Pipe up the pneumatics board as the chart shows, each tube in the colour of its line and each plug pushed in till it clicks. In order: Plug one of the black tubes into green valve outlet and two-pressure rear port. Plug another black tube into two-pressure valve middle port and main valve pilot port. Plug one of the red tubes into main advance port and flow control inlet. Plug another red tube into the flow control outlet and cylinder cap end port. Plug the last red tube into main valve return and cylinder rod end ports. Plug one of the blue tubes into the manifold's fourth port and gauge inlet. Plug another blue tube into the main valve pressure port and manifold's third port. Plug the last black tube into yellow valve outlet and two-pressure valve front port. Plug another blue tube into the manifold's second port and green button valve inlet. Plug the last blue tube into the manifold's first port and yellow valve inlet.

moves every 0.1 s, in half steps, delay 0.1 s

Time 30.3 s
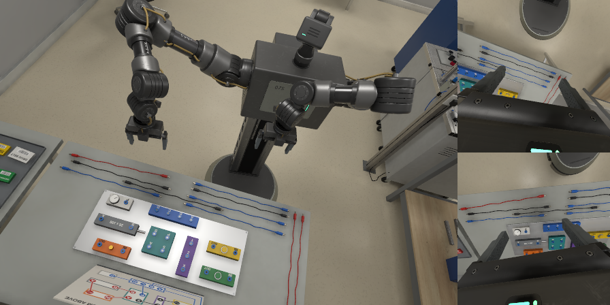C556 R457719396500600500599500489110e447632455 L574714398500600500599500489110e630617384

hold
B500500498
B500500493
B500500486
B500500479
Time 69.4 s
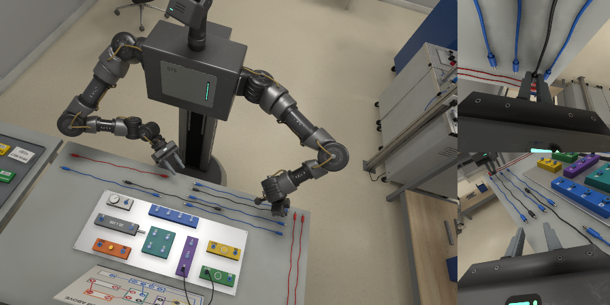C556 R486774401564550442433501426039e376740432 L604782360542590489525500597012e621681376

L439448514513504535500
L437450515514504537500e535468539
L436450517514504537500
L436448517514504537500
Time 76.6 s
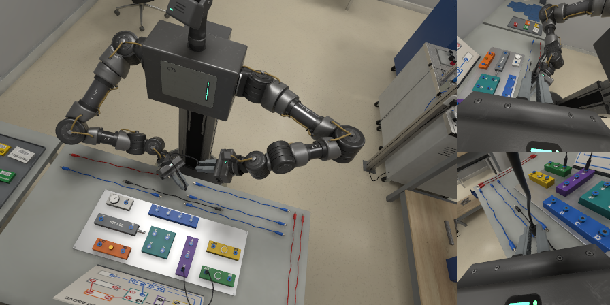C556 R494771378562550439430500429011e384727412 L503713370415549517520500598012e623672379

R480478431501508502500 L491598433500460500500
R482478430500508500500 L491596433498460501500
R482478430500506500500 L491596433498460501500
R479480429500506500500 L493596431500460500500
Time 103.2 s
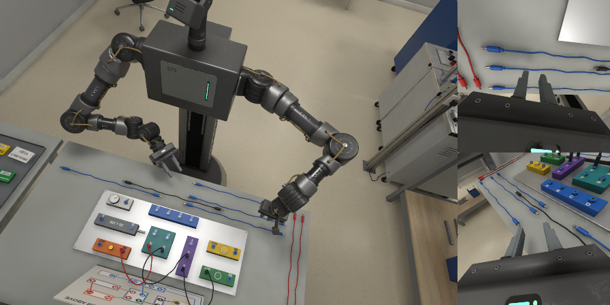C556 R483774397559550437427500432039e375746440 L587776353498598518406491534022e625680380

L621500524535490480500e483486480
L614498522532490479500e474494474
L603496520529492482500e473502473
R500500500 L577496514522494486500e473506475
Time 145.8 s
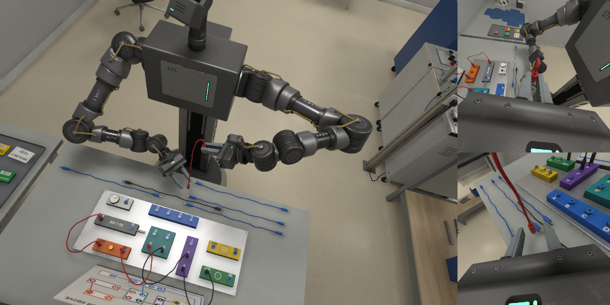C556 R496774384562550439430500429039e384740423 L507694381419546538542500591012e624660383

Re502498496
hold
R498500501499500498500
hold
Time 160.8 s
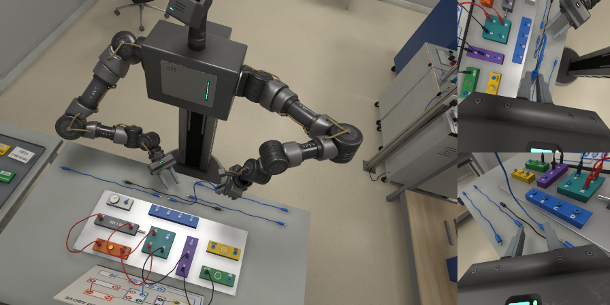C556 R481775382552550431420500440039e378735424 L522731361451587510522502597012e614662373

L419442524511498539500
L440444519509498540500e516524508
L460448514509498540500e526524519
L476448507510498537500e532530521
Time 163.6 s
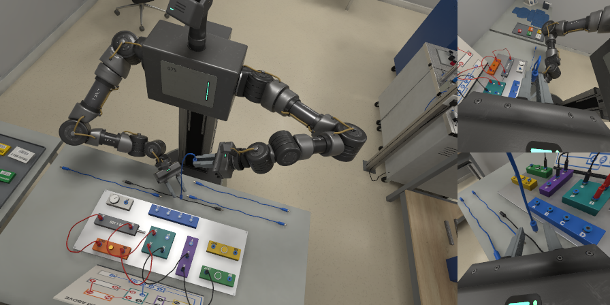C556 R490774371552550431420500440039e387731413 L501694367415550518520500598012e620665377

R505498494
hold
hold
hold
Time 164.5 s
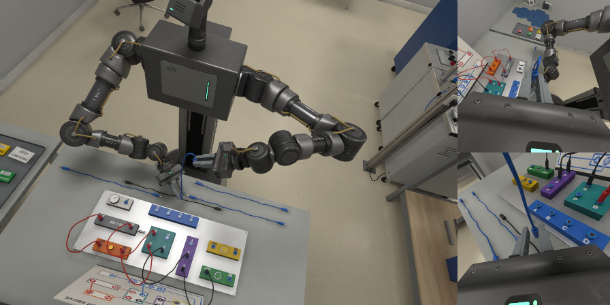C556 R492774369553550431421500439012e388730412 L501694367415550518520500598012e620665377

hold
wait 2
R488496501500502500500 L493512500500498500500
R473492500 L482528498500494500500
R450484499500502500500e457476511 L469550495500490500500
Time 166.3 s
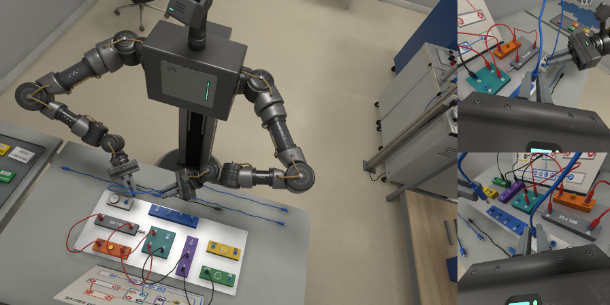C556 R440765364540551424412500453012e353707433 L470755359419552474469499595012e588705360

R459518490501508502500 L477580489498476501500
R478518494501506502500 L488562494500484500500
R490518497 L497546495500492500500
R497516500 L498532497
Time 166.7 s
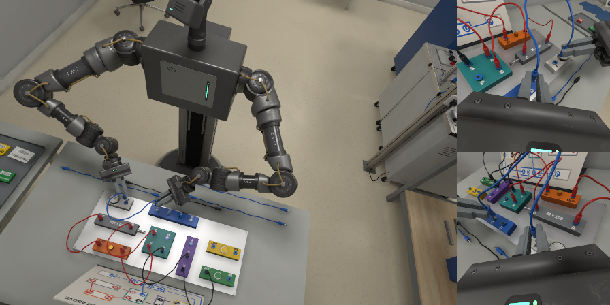C556 R435768363536552423410500457012e351707436 L466767358422552464458499591012e583717363

R500512500 L499520498
R500506500 L500508500
hold
hold
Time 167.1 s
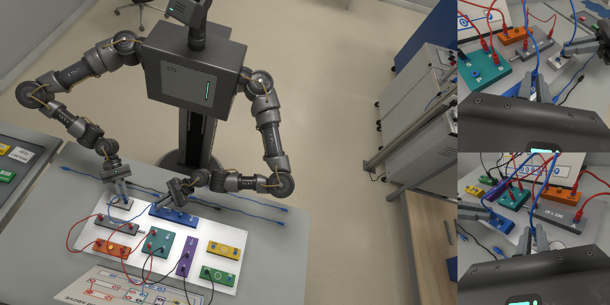C556 R434770363536552423410500457012e352709436 L466771358422552464458499591012e582720365

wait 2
R500506500 L499504498500498503500
R499512498499500498500 L500508497499498506500
R502516499 L500512497
R502518499 L502512499498500504500
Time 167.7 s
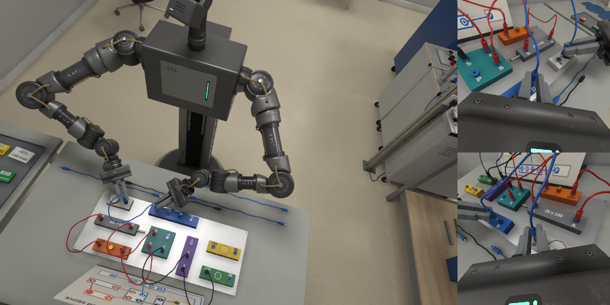C556 R434772363536551422410500457012e352710436 L466772357422551463457499590012e583722366

R500516500 L500514500
R500512500498500501500 L500514500
L500510500
L500510500
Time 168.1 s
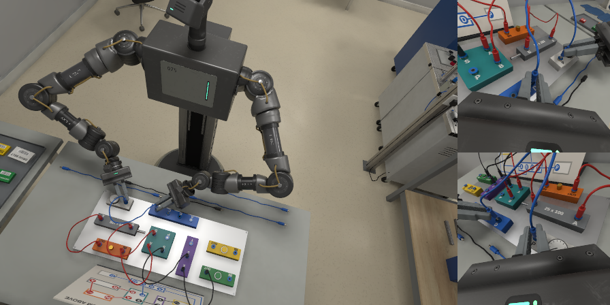C556 R434774363536551422410499457012e353712437 L466775357421549463457499590012e583725367

R500504500
L500506500
hold
hold
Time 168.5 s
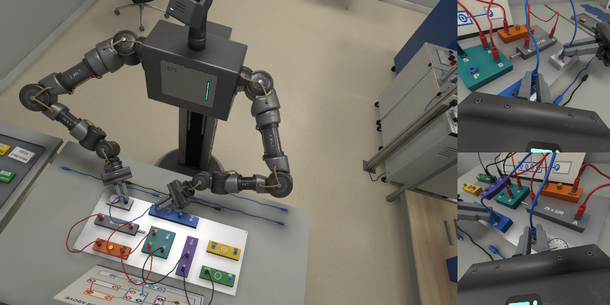C556 R434775363536550422410499457012e353713437 L466776357421548463457499590012e583726368

R500508500 L500508500
R500514500 L500512500
R500520500 L500518500
R499524498 L500524500
R499524498 L500524500
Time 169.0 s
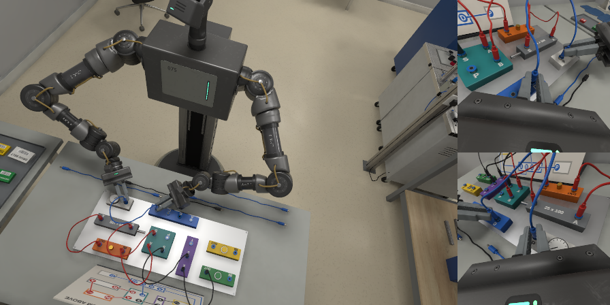C556 R434775363536550421409499458012e353714437 L466776357421548462457499590012e583727368

hold
R499512498 L500510500
R500506500 L500504500
R500502500 L500500500
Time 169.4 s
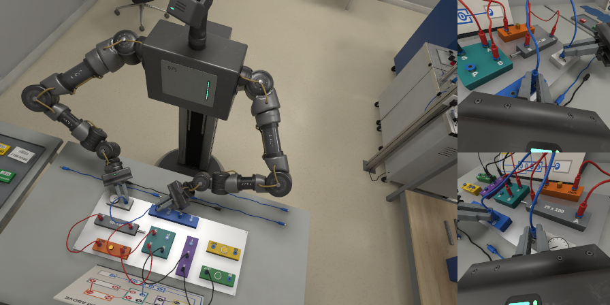C556 R434776363537550421410499457012e353714437 L466777357421547462457499590012e583727369

R500498500 L500496500
R500496500 L500494500
hold
hold
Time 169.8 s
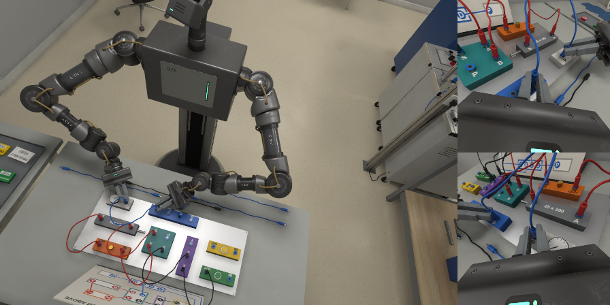C556 R434776362537551422410500457012e353714437 L466777357421549463457499590012e583726368

hold
R500496500500500500515 L500494500498500501515
R500496500500500500513 L500494500498500501513
hold
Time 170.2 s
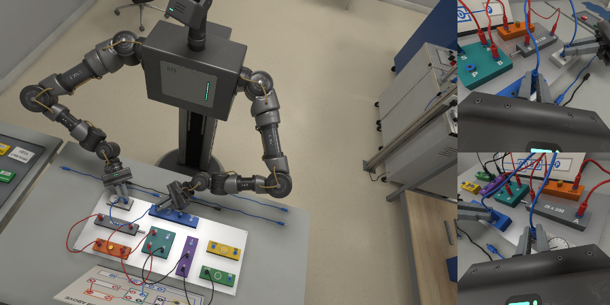C556 R434776362537551422410500457019e353713437 L466776357421549463457499590021e583726368

hold
hold
hold
hold
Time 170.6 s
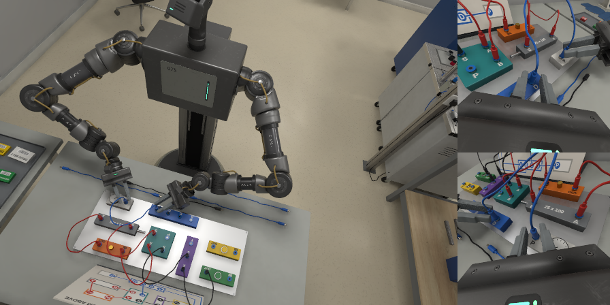C556 R434776362537551422410500457025e353713437 L466776357421549463457499590025e583726368

hold
hold
R495496511500500500514 L511496505500500500503
R492490523 L524492510
R490482544500498500500 L544490513501502494500
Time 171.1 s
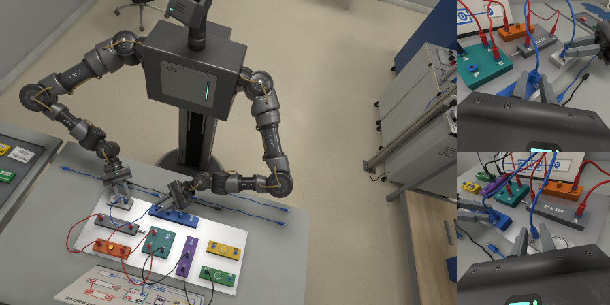C556 R433775365537551422410500457034e352713439 L469776358421549463457499590025e586726369

R497474561500494500500e475486540 L562490515502504489500
R514470571499492498500e480492537 L580494509503508480503e556438492
R536470570499490498500 L591502504503510473503e553422489
R564484558500486500500 L594506497504512468503
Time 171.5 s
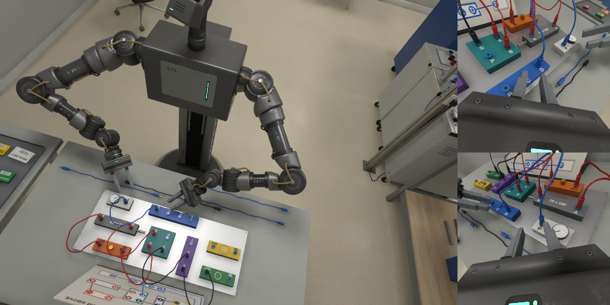C556 R436769378541551424412500453039e348712446 L484775360426559467461503592028e596715368

R585496547500486500500 L598508496503512463494
R603508534499486498500 L601508494505512462500
R609516528499486498500 L601508494505512462500
R612516523499484498500e569574455 L601508494505514462500
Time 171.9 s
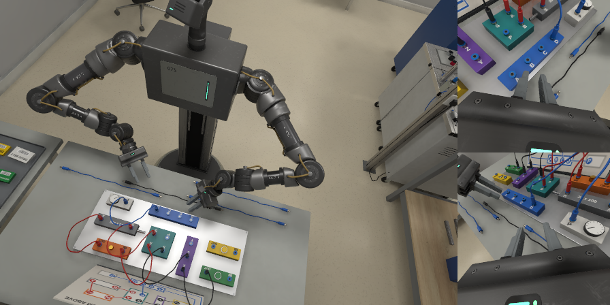C556 R453770385548551428417500445039e354720443 L502776359439574473469509595022e603703367

R611516524500484500500e575570456 L601506494504514460500e519434499
R605516523500486500500e575564464 L603506493504512460500e514438500
R591514521499488498500e570554474 L601504494503512463500e511446502
R568510515499492498500 L601506494505512462500
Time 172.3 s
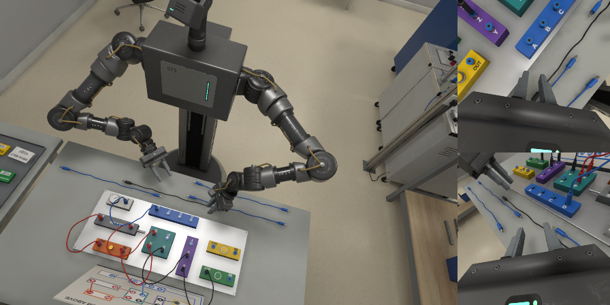C556 R475773390555550433423500437039e369735434 L522777358458588480481513597022e608690367

R544506510500494500500 L601506494505512462500
R521502505 L603504493504512460500
L603504490504512460500
L603504490504512460500e498472497
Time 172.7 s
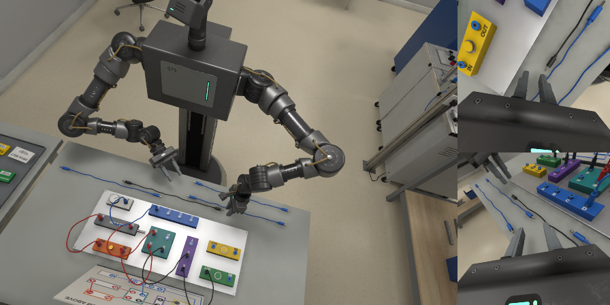C556 R483774392557550435425500434039e377741432 L546778356484598485495514599022e612681369

L605502491504514460500e496472498
Re500502500 L605500491503514463500
L606500490503512463500
R500500500 L605500491504512460500e496490498
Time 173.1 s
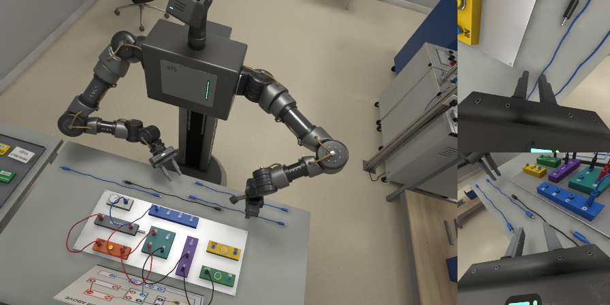C556 R483775392557550435425500434039e377741432 L568778355508599488507512599022e613677370

L601498489504512460500e491484494
L602498491504512460500e491488494
L600498492503512463500
L596496493503512463500
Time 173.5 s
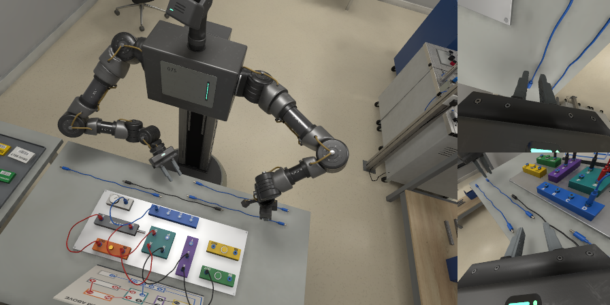C556 R483774392558550435425500434039e377741432 L586778353529595489517507598022e612675369

L584498494502510469500
L563498495503508476500
L541498495500506483500
L520498498500504490500
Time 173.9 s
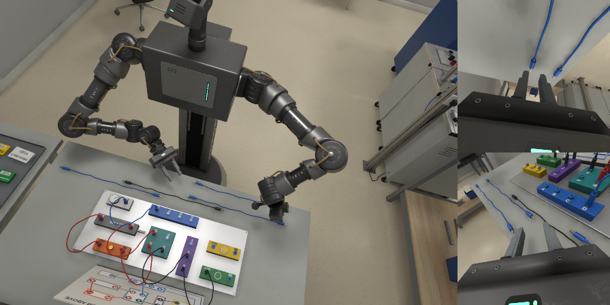C556 R483774392557550435425500434039e377741431 L602778352547587487525501597022e612676369

hold
hold
hold
L500510497
L502522496
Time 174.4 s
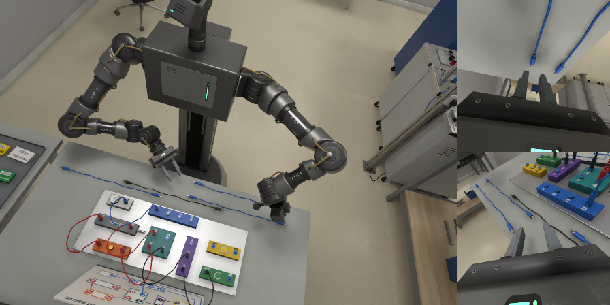C556 R483774392557550435425500434039e377741431 L603778352549586487525500597022e612677369

L501534494
L501540494
L501538494
L500530497
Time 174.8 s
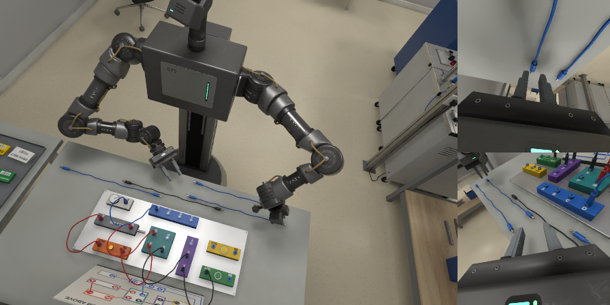C556 R483774392557550435425500434039e377741431 L603785350549586488525500597022e610682368

L500520500
L500512500
hold
L498502501500498500500
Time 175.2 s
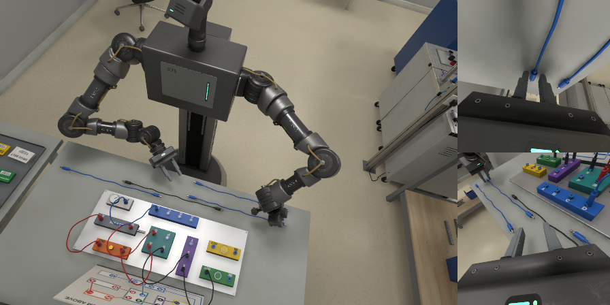C556 R483774392557550435425500434039e377741431 L603789350549586487525500597022e609684367

hold
L500500500
hold
L500500500500500500478
hold
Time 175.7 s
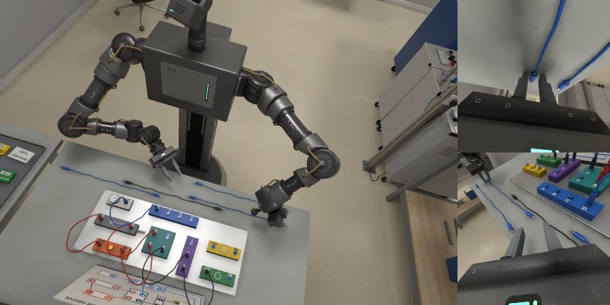C556 R483774392557550435425500434039e377741431 L603789350549586488524500597022e609684367

hold
hold
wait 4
L500490500e500490500
L496478501500500503500e504478502
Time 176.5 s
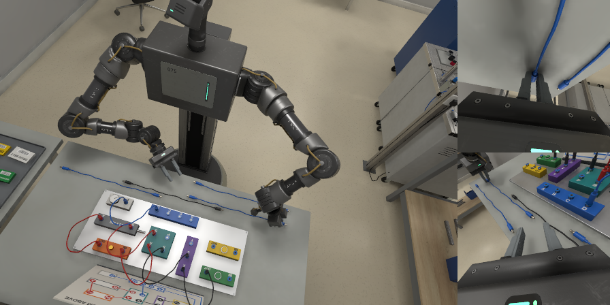C556 R483774392557550435425500434039e377741431 L603789350549586488524500597012e609684367

L481462504501500509500
L464448508506502515500
L442434515507502524500
L425430519511502532500
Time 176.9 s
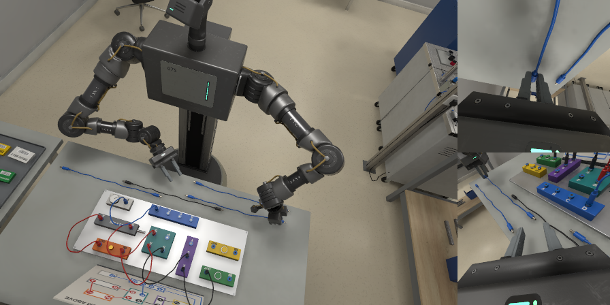C556 R483774392557550435425500434039e377741432 L600782351544589489525500597012e611678369

L413430523511500536500
L410430522512500538500
R500500500 L409428524512502538500
L408426522514502540500e520464525
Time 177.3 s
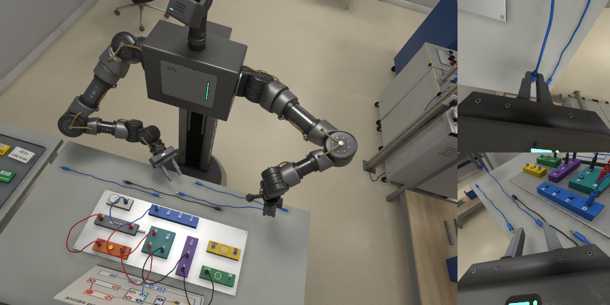C556 R483774392558550435425500434039e377741432 L583767355521598495526500597012e618669374

L404430524512502538500
L400434525512502538500
L394438527511500536500
L391440526511500536500
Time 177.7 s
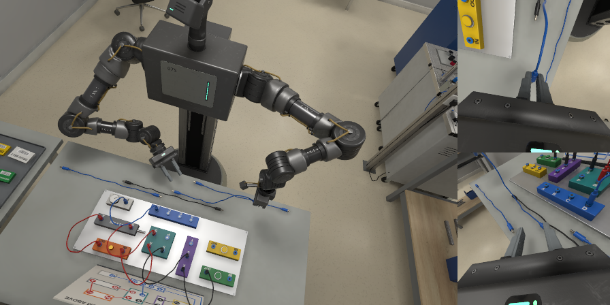C556 R483774392557550435425500434039e377741432 L561751361491600504528499596012e620663378

L389440528511502536500e493482497
L391438529512502538500
L392438528511502536500
L392438528511502536500
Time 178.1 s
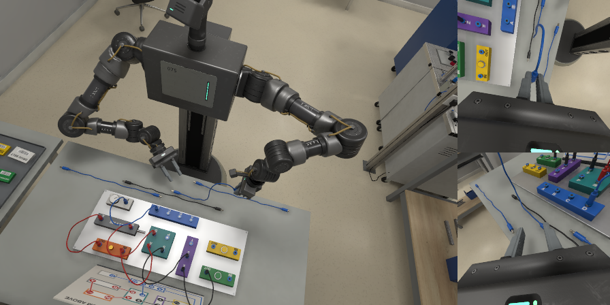C556 R483774392557550435425500434039e377741432 L541740366470595510529499596012e619660378

L391438526511502536500
L391440524512500538500e482500486
L400440522512500538500e486506488
L415440522511502539500e495516493
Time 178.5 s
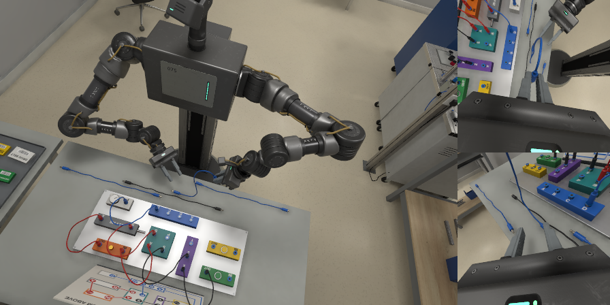C556 R483774392557550435425500434039e377741432 L520728371448584517530499595012e616660375

L438444517511502539500
L461448511512500538500
L477450506512500538500
L483450504509502533500
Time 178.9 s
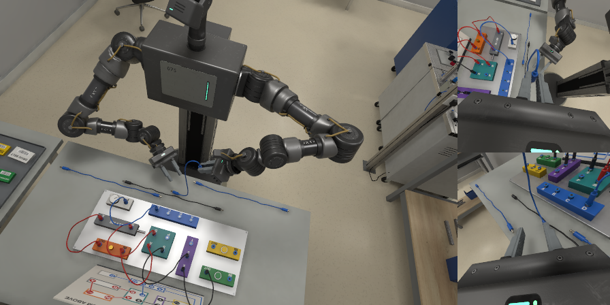C556 R483774392557550435425500434039e377741432 L505715375427563524531500595012e619666376

L490450503506502523500
L493450500505500514500
L496452501
L498452501
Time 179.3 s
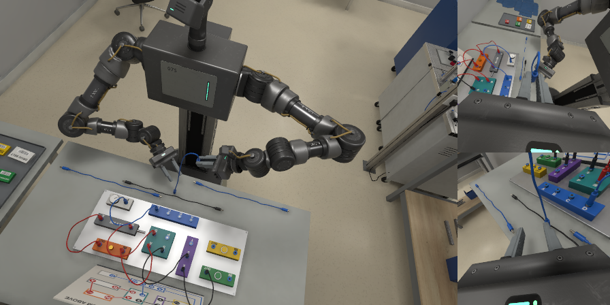C556 R483774392557550435425500434039e377741432 L504706375419552527532500595012e621667378

L500454500
L500458500e499476506
L500468500
L498478501
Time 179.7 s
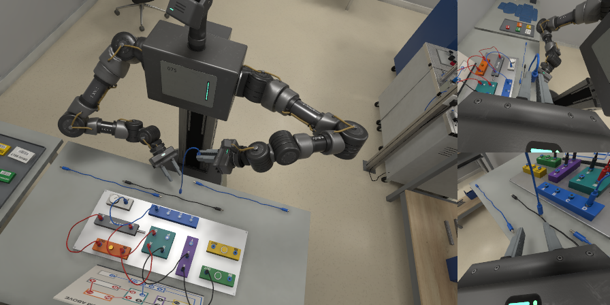C556 R483774392557550435425500434039e377741432 L504696375418551527532500595012e622662380

hold
hold
L500500500
hold
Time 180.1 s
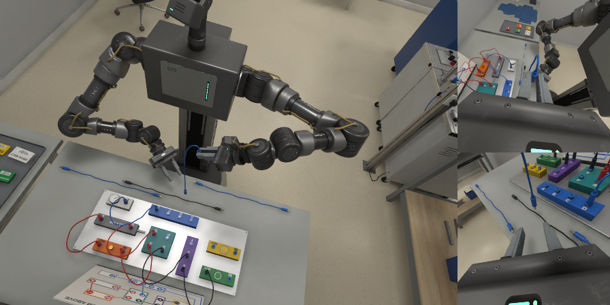C556 R483774392557550435425500434039e377741432 L503694375418551527532500595012e622662379

hold
hold
hold
hold
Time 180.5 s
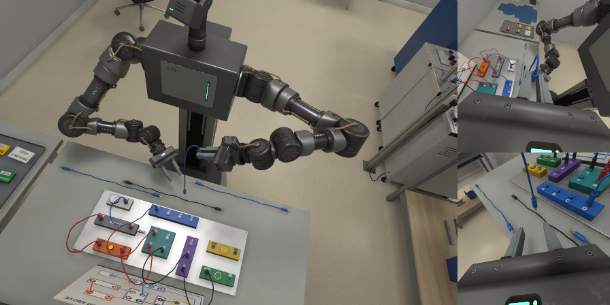C556 R483774392557550435425500434039e377741432 L503694375418551527532500595012e622662380

R506500488
R515500472
R526498454
R534498441 L502500499
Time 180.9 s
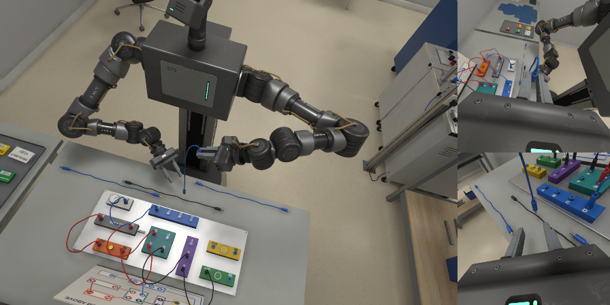C556 R485774388558550435425500434039e379738426 L503694375418551527532500595012e622662379

R537496442
R532498455
R523498471
R516500481e518488477
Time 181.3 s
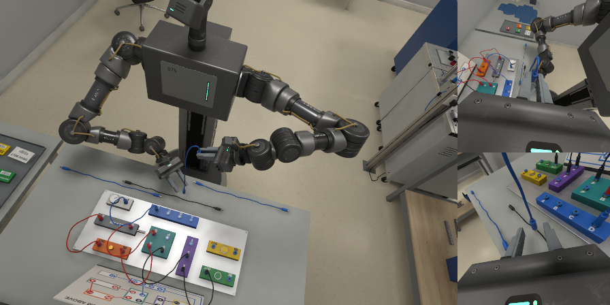C556 R492774378557550435425500434039e384734417 L504694375418551527532500595012e622662380

Re511492487
hold
hold
hold
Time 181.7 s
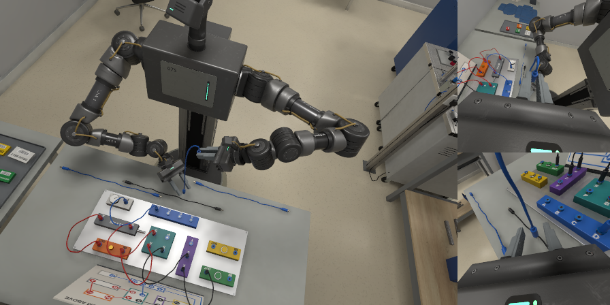C556 R494774376557550435425500434039e387732415 L503694375418551527532500595012e622662380

R500498500500500500462
hold
hold
hold
hold
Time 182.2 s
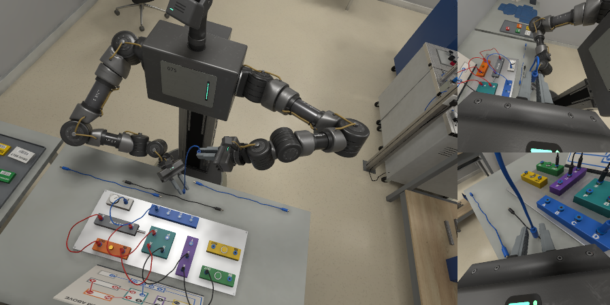C556 R494774376557550435425500434012e387732414 L503694375418551527532500595012e622662380

hold
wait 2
R498498497500502500500 L495510493500496500500
R497492492500504500500 L490526485500492500500
R493486483500508500500 L482546471500484500500
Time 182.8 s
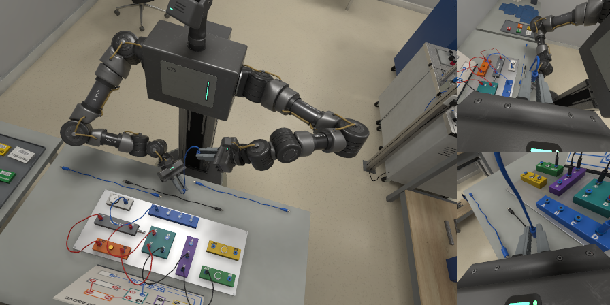C556 R494774375557550435424500434012e387732414 L503695374418551526530500595012e622662379

R490480475500512500500 L475564459500478500500
R486476470500514500500 L472580451500472500500
R485472469500514500500 L470590448500470500500
R485472469500516500500 L469590446500468500500e473538473
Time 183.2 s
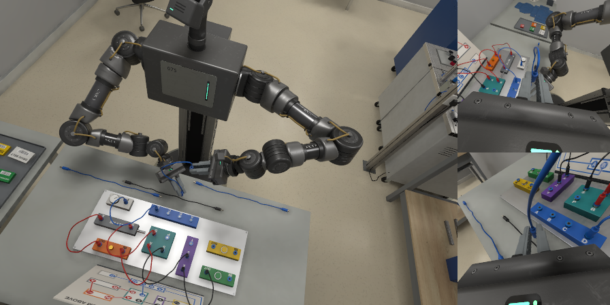C556 R491769369550550430419500442012e387730412 L497712364415551511512500599012e617670374

R485472469500516500500 L468590444499468498500
R484476467500518500500e507482483 L469590443499470498500
R481482467500520500500 L471590442499472498500
R479490468500524500500 L473590438500476500500
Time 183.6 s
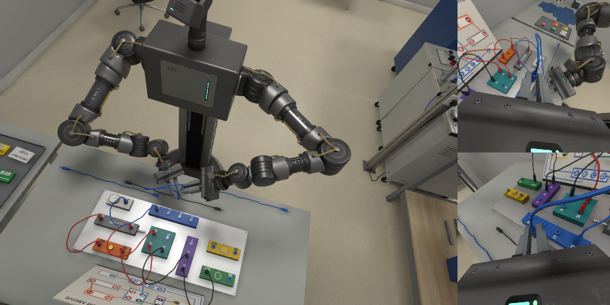C556 R488764364543550425413500451012e388727410 L491728354414552495494500600012e612676369

R478498469501528502500 L472588437500482500500
R477504472501530502500 L472586437500486500500
R477508475500530500500 L472584434498486501500e453550479
R476508473500530500500 L473584435497488500500
